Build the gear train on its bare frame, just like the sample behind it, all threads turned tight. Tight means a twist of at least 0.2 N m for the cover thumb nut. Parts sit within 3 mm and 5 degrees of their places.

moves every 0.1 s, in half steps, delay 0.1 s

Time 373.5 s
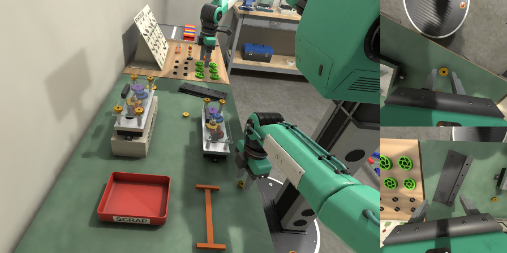C538 R526602505500600500519500402080e584509568 L553633354500600500528500404036e570555266

L504514498
L502510498
L502508498
hold
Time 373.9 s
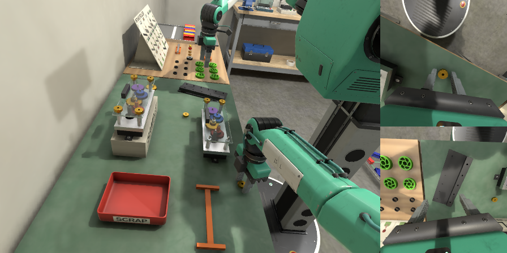C538 R526602505500600500519500402080e584509568 L554636354500600500528500404036e571557266

hold
hold
L502498500500500500464
hold
hold
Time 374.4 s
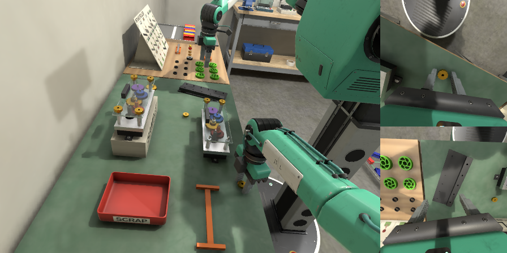C538 R526602505500600500519500402080e584509568 L554637354500600500528500404030e571557266

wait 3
L502496498
L500492498
L500486500
L500482502
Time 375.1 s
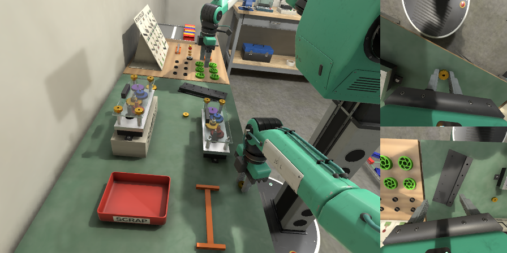C538 R526602505500600500519500402080e584509568 L554636354500600500528500404025e571556266

L498478504500494500500
L498472504500488500500
L498462506500482500500
L496452510500476500500
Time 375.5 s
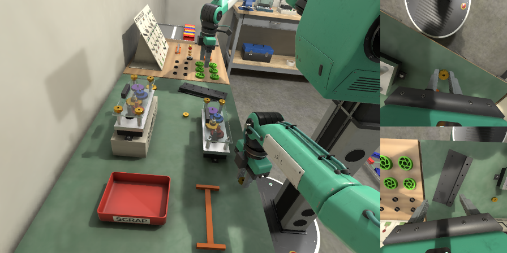C538 R526602505500600500519500402080e584509568 L553633354500600500531500405025e570555266

L494444514500472500500
L493442518500468500500
L491448526500468500500
L491456532500468500500
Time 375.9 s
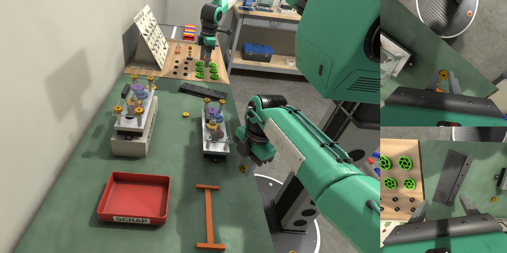C538 R526602505500600500519500402080e584509568 L552620357500600500551500414025e568554267

L489462536500466502500e457508531
Re492492496 L487464538500466502500
L487466540500466500500
L485470542500466500500
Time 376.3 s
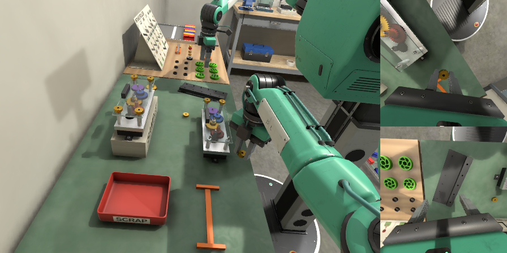C538 R526602505500600500519500402080e583509568 L549612365499600500570500429025e559556273

L485478550500468500500
L484482557500468500500
L486488560500470500500
L490496554502472500500
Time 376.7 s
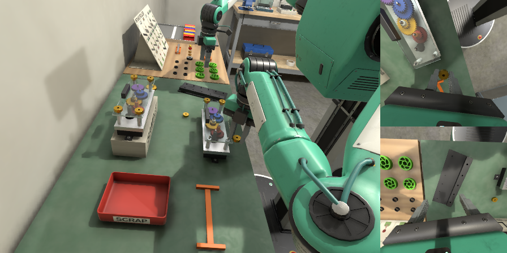C538 R526602505500600500519500402080e583508568 L545607375500600500585500448025e549561284

L495506538502478502500
L499514522500484502500
L500520508500488500500
L502518500500492500500
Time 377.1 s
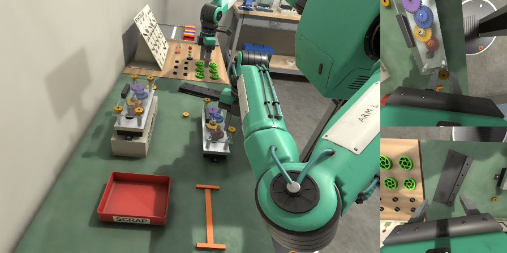C538 R526602505500600500519500402080e583508568 L543608384499600500593500463025e545566293

L502510498
L502502498
hold
hold
hold
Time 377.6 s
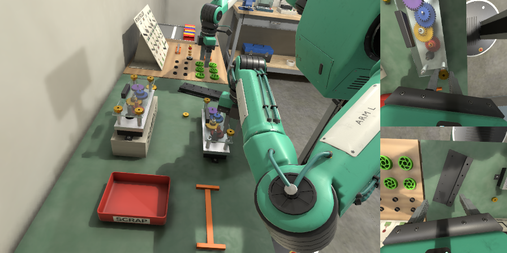C538 R526602505500600500519500402080e583508568 L543611385500600500594500467025e545567293

hold
hold
L502500496
L502500496500498500500
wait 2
L500502500
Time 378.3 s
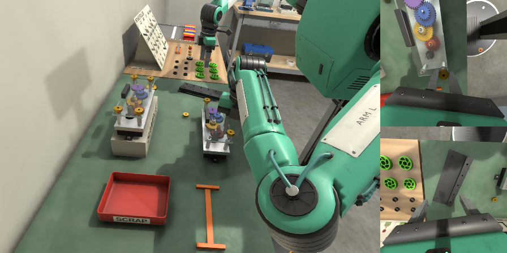C538 R526602505500600500519500402080e583508568 L543611384500600500595500467025e546567293

L500506500
L500508498
L500508498
hold
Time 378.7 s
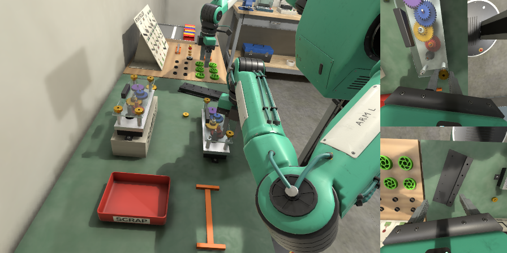C538 R526602505500600500519500402080e583508568 L543612384500600500595500467025e546568293

hold
L502500500
L502504500
L502506500
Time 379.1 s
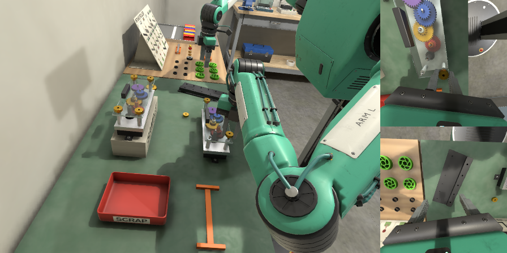C538 R526602505500600500519500402080e583508568 L543613385500600500595500467025e546568293

L502506498
L502504498
L502504500
L502504500
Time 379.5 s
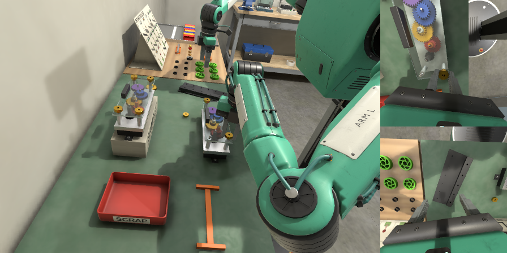C538 R526602505500600500519500402080e583508568 L543614385500600500595500467025e547569293

L502504500
hold
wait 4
L502504498502516500500e494490496
L502506498502536500500
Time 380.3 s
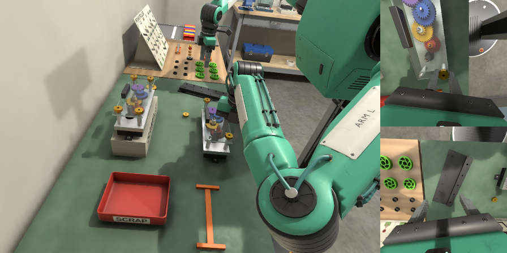C538 R526602505500600500519500402080e583508568 L543614385500600499595500467025e547569293

L502506498500566500500
L502506498500590500500
L502506500500602500500e480466499
L502506500500606500500e478462501
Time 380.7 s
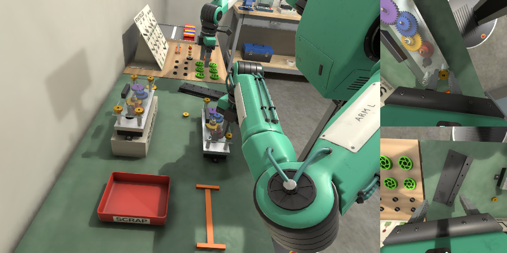C538 R526602505500600500519500402080e583509568 L543615385500600500572500430025e544565292

L502506500500608500500e480464501
L502506498500608500500e482468503
L502506500500606500500e482468503
L502504500498606500500
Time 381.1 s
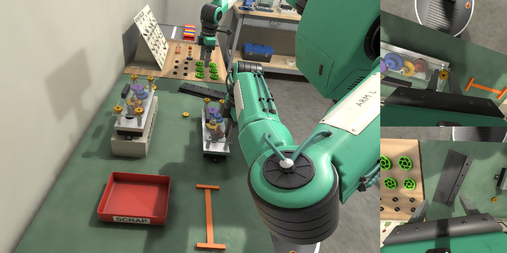C538 R526602505500600500519500402080e583509568 L543615385500600500502500400025e539557292

L502504500498606500500
L502504500500606500500
L502504500500606500500e482466507
L502504500500606500500e482464509
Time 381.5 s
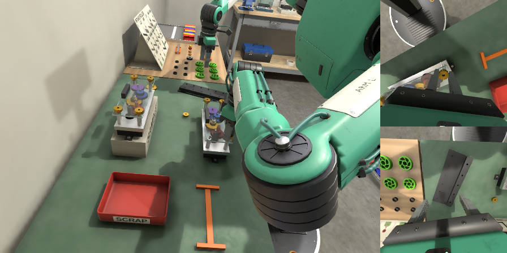C538 R526602505500600500519500402080e583509568 L543615385500600500432500427025e536550293

L502504500500608500500e484466510
L502504502500606500500
L502504502498606500500
L502504502500606500500
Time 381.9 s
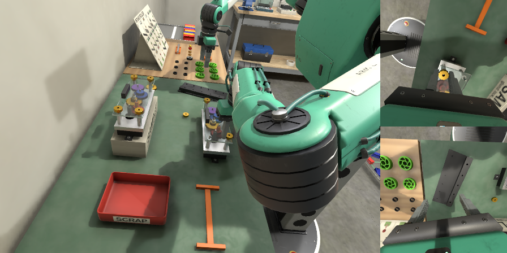C538 R526602505500600500519500402080e583509568 L543615385500600500400500495025e532542294

L502504502500608500500
L502504502500608500500e484464512
L502504502500606500500e484462514
L502504502500606500500e486466514
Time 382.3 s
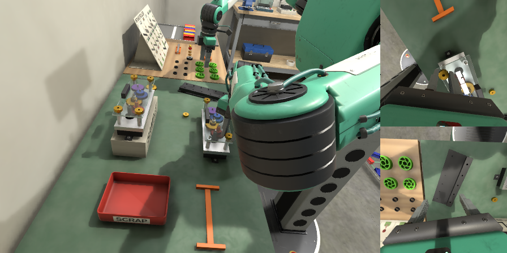C538 R526602505500600500519500402080e583509568 L543615385499600499425500567025e529536297

L502504502500608500500e486468514
L502504500500606500500e486466516
Re494498496 L502504500500606500500
L500504500500606500500
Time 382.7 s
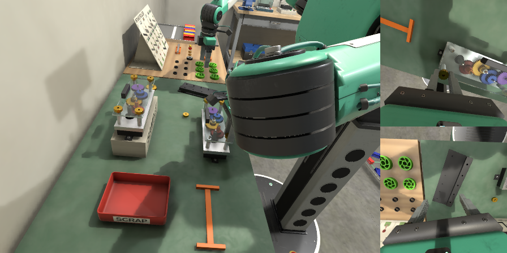C538 R526602505500600500519500402080e584509568 L543615385499600499493500600025e527528300

L500504500500606500500
L500502502500606500500
L502502502500606500500
L502502502500604500500
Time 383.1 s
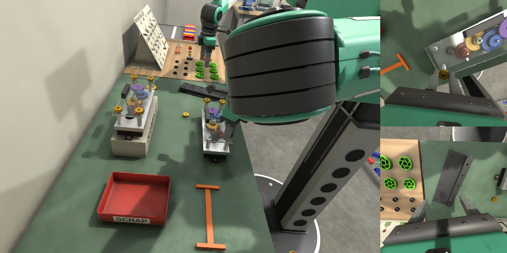C538 R527602505500600500519500402080e583508568 L543615385499600500565501576025e524520303

L502502500500586500500
L500502500500562500500
L500502500500536500500
hold
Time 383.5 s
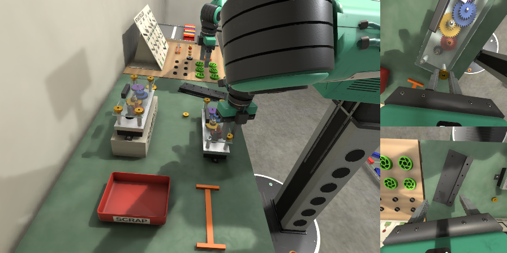C538 R526602505500600500519500402080e583508568 L543615385499600500597501525025e523514307

hold
hold
L500502500500500500515
L500502500500500500511
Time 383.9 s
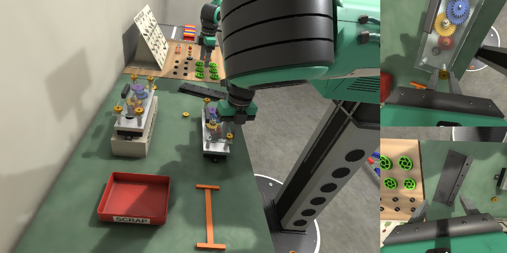C538 R526602505500600500519500402080e583508568 L543615385500600500598501519025e523514307

hold
hold
L504500500500492500500
L502502500500478500500
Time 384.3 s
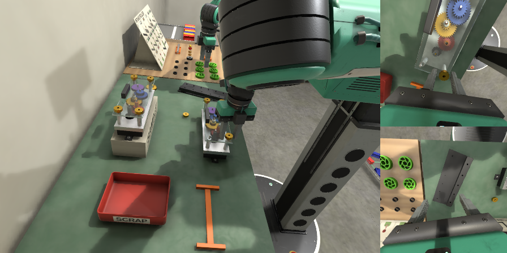C538 R526602505500600500519500402080e583508568 L543615385500600500598500519036e523514307

L502502498502452500500
L502500498502422502500
L502500498500402502500
L502500498500396500500
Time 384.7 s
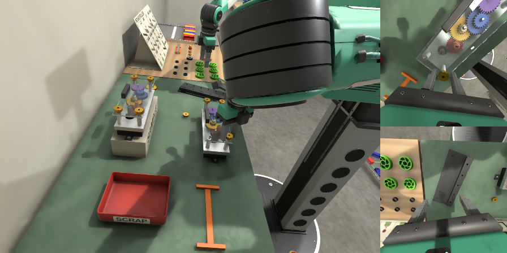C538 R526602505500600500519500402080e583508568 L543616385499600500581501559036e524518305

L502500498500394500500
L502500498500396500500e510532484
L502500498500396500500e510530486
L502500498500394502500e510532484
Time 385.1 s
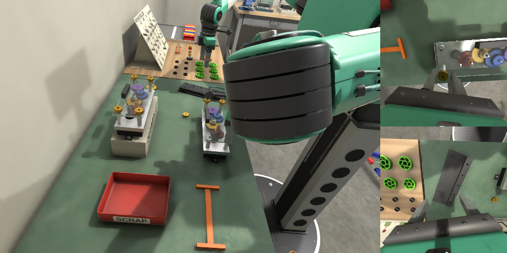C538 R526602505500600500519500402080e583508568 L543616385500600499517501599036e526526301

L502500498500396502500e512534484
L502500498500396500500e514534484
L502498498502396500500e516534486
L504500498500394502500e514538488
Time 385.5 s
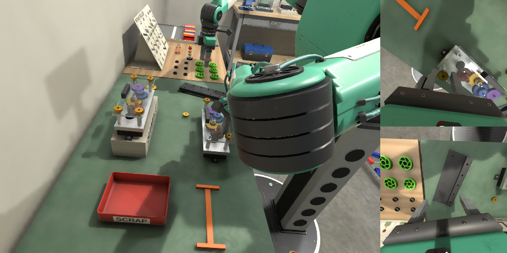C538 R526602505500600500519500402080e583508568 L543616385500600499443500582036e528533298

L502500500500394500500e512536490
L502498500500396500500e512532492
L502498500500396500500e514534492
L504500500500396500500e514534492
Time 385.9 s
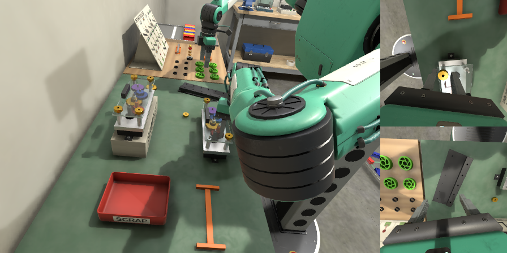C538 R526602505500600500519500402080e583508568 L543616385500600499402500519036e531540295

L504502498500394502500e516534492
L502500498500394502500e516534492
L502498498502394500500e516532492
L502500498502396500500e516534494
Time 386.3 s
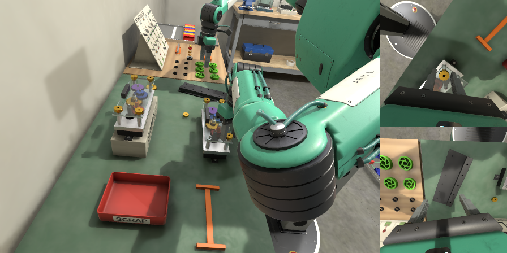C538 R526602505500600500519500402080e583508568 L543616385500600500417500444036e534548294

L502498500500396500500e518534495
L502500500500394500500e518534497
L502500500500394502500e518534497
L502500498500396502500e518536497
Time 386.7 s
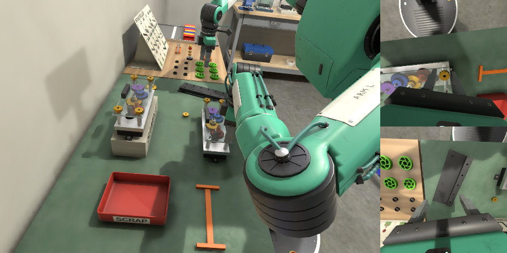C538 R526602505500600500519500402080e583508568 L543616385500600500480500402036e538555293

L502498498500396500500e518534497
L502500498502396500500e520534497
L502500498502396502500e520534499
L502500498500394502500e522534501
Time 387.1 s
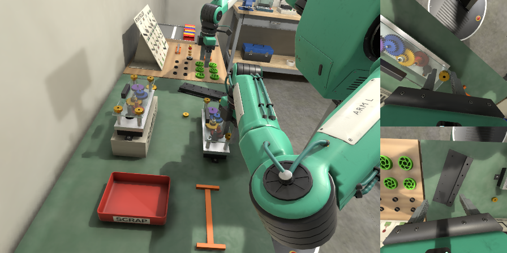C538 R526602505500600500519500402080e583508568 L543616385500600500554500416036e542562292

L502498498500406500500e520530501
L502498498500426500500
L502500498500452500500
hold
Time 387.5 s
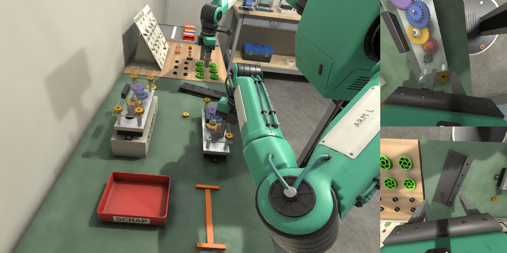C538 R526602505500600500519500402080e583508568 L543616385500600500593500463036e546569293

hold
hold
L502498498500500500485
hold
hold
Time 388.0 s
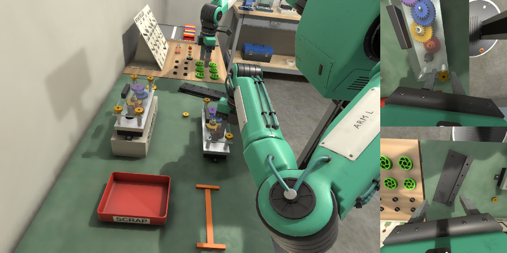C538 R526602505500600500519500402080e583508568 L543616385500600500594500467035e547570293

hold
L502500498500508502500
L502500498500524502495
L502500498500550500500
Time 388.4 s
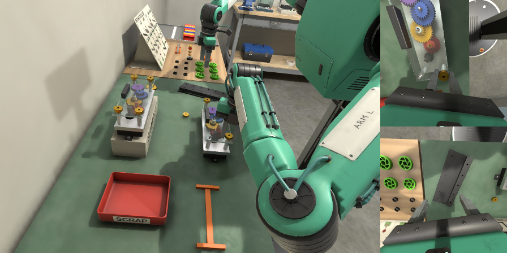C538 R526602505500600500519500402080e583508568 L543616385500600500594500467025e547570293

L502500498500578500500e482470497
L502500500500598500500e476462497
L502500500500604500500e478462499
L502500500500604500500e480466501
